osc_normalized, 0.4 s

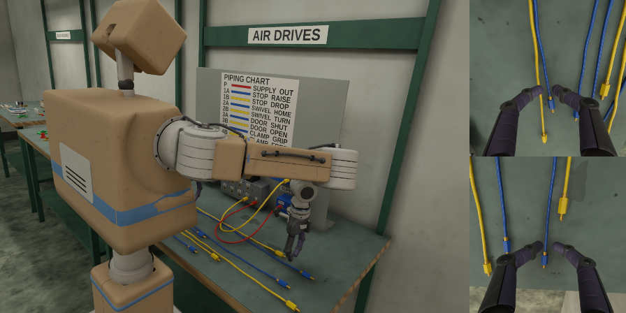R 395 -309 51, 1 1 -100, 100 5 1, 14, tips 0 -16 146, 0 15 147. L 395 209 50, 1 0 -100, -100 0 -1, 13, tips 0 15 146, 0 -15 147. Base. Camera -335 -703 631, 70 65 -31, 69 -72 6

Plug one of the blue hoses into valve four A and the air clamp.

[-0.005, -0.008, -0.032, -0.020, 0.012, -0.041, 0.78, 0.000, 0.000, 0.000, 0.000, 0.000, 0.000, -0.004, 0.005, -0.026, 0.001, 0.015, 0.022, 0.79, 0.000, 0.000, 0.000, 0.000, 0.000, 0.000, 0.000, 0.000, 0.000]
